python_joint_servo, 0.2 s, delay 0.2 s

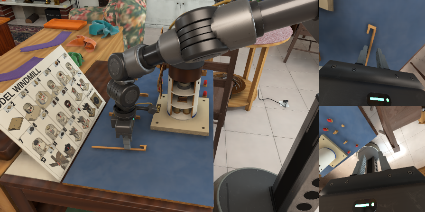R joints 115 58 -124 138 -72 1 9, 361 -357 315, -1 1 -100, -39 -92 0, 37. L joints 72 9 -122 36 -54 15 -46, 627 251 54, 0 0 -100, -12 99 0, 26. Torso joints 906. Base. Camera 426 811 661, 13 -78 -61, -98 -18 1
right.servo_j([2.015, 1.007, -2.165, 2.408, -1.254, 0.012, 0.161])
right.gripper.move(0.037)
left.servo_j([1.260, 0.160, -2.127, 0.624, -0.947, 0.268, -0.806])
left.gripper.move(0.026)
torso.move(0.906)
base.move(0.000, 0.000, 0.000)

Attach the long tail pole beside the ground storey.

left.servo_j([1.248, 0.144, -2.138, 0.591, -0.938, 0.282, -0.814])
